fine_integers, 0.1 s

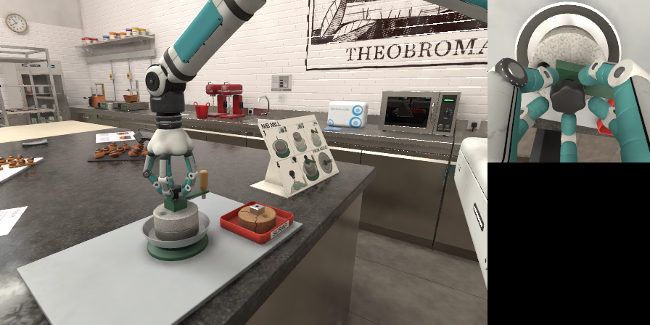R 717 -3 166, 0 0 -100, -73 -68 0, 44, tips 0 -30 147, 29 -10 146, 18 24 147, -18 24 147, -29 -10 147. Camera 229 457 411, 51 -82 -27, -85 -53 -1
71727,-316,16607,28752,-12539,16,4405,0,-3004,14658,2877,-983,14647,1787,2422,14687,-1754,2426,14671,-2898,-953,14657

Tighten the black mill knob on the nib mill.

71742,-302,16594,30691,-6433,16,4414,0,-3011,14654,2844,-964,14634,1781,2408,14691,-1791,2461,14650,-2964,-978,14591
